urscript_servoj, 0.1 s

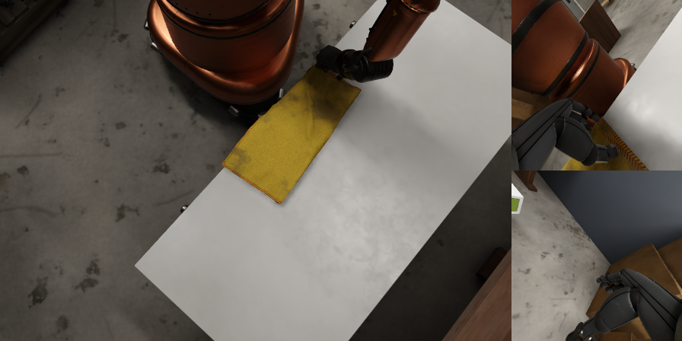R joints -9 47 -19 134 4 -37 -10, 427 -168 709, -1 0 -100, 100 0 -1, 81, tips 13 -10 103, 18 89 104, 3 90 105, -11 90 102. L joints 100 73 19 95 142 -37 29, 44 400 477, 0 1 -100, 10 100 1, 30, tips 13 -10 104, 13 -69 105, 6 -36 62, -9 -34 56. Torso joints 14. Camera 595 685 1678, -18 -20 -96, -66 75 -3
servoj([-0.1569, 0.8255, -0.3284, 2.3320, 0.0719, -0.6528, -0.1754]) # right
rq_move(0) # right
set_thumb([0.013, -0.010, 0.103]) # right
set_index([0.018, 0.089, 0.104]) # right
set_middle([0.003, 0.090, 0.105]) # right
set_ring([-0.011, 0.090, 0.102]) # right
servoj([1.7459, 1.2681, 0.3357, 1.6556, 2.4709, -0.6522, 0.5126]) # left
rq_move(161) # left
set_thumb([0.013, -0.010, 0.104]) # left
set_index([0.013, -0.069, 0.105]) # left
set_middle([0.006, -0.036, 0.062]) # left
set_ring([-0.009, -0.034, 0.056]) # left
set_torso([0.014])

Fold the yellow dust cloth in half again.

servoj([1.7355, 1.2748, 0.3156, 1.6645, 2.4502, -0.5951, 0.5377]) # left
set_middle([0.006, -0.037, 0.062]) # left
set_ring([-0.009, -0.034, 0.055]) # left
